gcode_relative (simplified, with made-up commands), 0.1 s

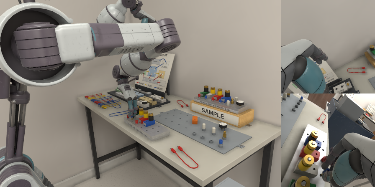R 499 52 926, -6 -4 -100, -36 -93 6, 2, tips 21 46 153, 34 69 155, 9 68 154. L 752 159 1325, 0 0 -100, -100 0 0, 119, tips 22 14 152, 30 -130 154, 6 -130 154. Camera -125 -869 1372, 58 76 -29, 78 -62 -7

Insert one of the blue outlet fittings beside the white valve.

T1 G91 G1 X0.3 Y0.0 Z-1.8 A0.0 B0.0 C0.0 S0.0
